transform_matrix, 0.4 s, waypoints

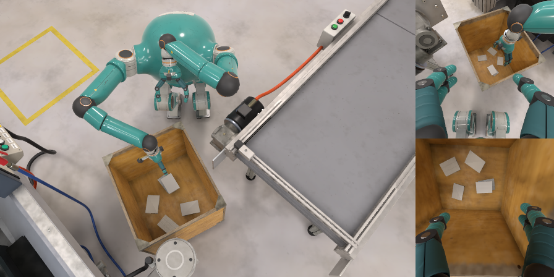R 586 -102 459, 0 0 -100, -85 -53 1, 124, tips 0 -71 145, 12 70 147, -12 70 147. L 397 -1 741, 61 0 -79, 0 -100 0, 100, tips 0 59 145, 12 -57 147, -12 -58 147. Camera 1094 176 1861, -41 -2 -91, 1 100 -3
right matrix: 0.532 -0.847 -0.004 0.586 -0.847 -0.532 -0.005 -0.102 0.002 0.005 -1.000 0.459; gripper: 0.124; thumb: 0.000 -0.071 0.145; index: 0.012 0.070 0.147; middle: -0.012 0.070 0.147
left matrix: 0.789 -0.004 0.614 0.397 -0.004 -1.000 -0.002 -0.001 0.614 -0.001 -0.789 0.741; gripper: 0.100; thumb: 0.000 0.059 0.145; index: 0.012 -0.057 0.147; middle: -0.012 -0.058 0.147

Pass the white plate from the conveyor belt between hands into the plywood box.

right matrix: 0.532 -0.847 -0.007 0.587 -0.847 -0.532 -0.007 -0.102 0.002 0.010 -1.000 0.518; thumb: 0.000 -0.072 0.145
left matrix: 0.789 -0.004 0.614 0.398 -0.004 -1.000 -0.001 -0.001 0.614 -0.002 -0.789 0.741; middle: -0.012 -0.059 0.147
